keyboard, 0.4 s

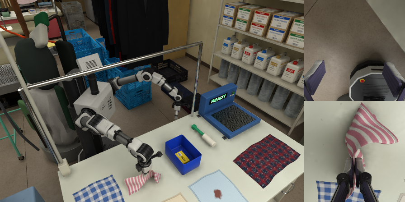R -63 970 628, -5 99 14, 57 14 -81, 2. L 202 1172 1343, 0 100 0, -26 0 -97, 96. Camera 1890, -1 60 80, 100 2 0

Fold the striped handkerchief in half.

R> z2
